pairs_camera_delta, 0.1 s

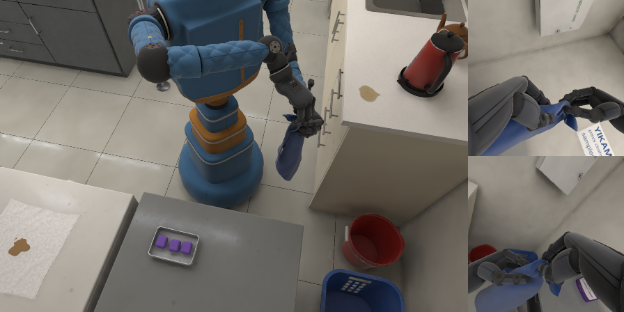R 199 -118 918, 12 63 77, 66 53 -53, 0, tips 21 43 121, 25 60 126, 6 56 125, -13 49 121. L 213 -102 968, -66 26 -71, -67 -63 39, 5, tips 16 -32 124, 24 -54 126, 6 -53 126, -13 -48 121. Camera 1888, -1 -53 -85

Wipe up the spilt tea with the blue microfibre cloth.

R: position x=+0 y=+0 z=+0 rotation rx=-0.1 ry=+0.0 rz=-0.1 thumb thumb_x=+0 thumb_y=+24 thumb_z=-12 index index_x=-2 index_y=-23 index_z=-9 middle middle_x=+0 middle_y=-11 middle_z=-6 ring ring_x=+0 ring_y=+1 ring_z=+0 | L: position x=+0 y=+0 z=+0 rotation rx=+0.0 ry=+0.0 rz=+0.0 grip=-5 thumb thumb_x=+2 thumb_y=-23 thumb_z=-8 index index_x=-1 index_y=+15 index_z=-6 middle middle_x=+0 middle_y=+8 middle_z=-4 ring ring_x=+0 ring_y=+0 ring_z=-1
